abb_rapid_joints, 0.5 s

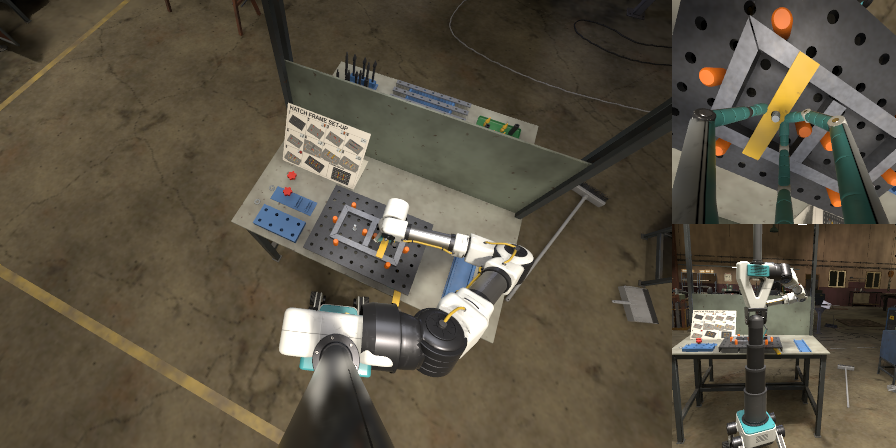R joints 57 50 -94 121 57 -78 3, 422 -168 894, -2 0 -100, 31 95 0, 16, tips 0 -33 198, 4 3 197, -5 3 196. Torso joints 541. Base. Camera 30 -3 2040, 36 4 -93, 11 -99 0
MoveAbsJ [57.5,49.6,-93.6,120.9,57.5,-77.8,3.4], vmax, fine, tool0;
g_MoveTo 16.0;
Set_thumb [0.0,-32.5,198.0];
Set_index [3.7,3.3,196.8];
Set_middle [-4.7,3.3,196.5];
Set_torso [541.1];
Set_base [0.0,0.0,0.0];

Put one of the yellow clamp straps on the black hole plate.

MoveAbsJ [57.1,50.4,-93.7,121.4,57.1,-77.4,3.1], vmax, fine, tool0;
g_MoveTo 20.4;
Set_thumb [0.0,-35.6,198.0];
Set_index [6.5,4.7,197.2];
Set_middle [-7.1,4.7,196.7];
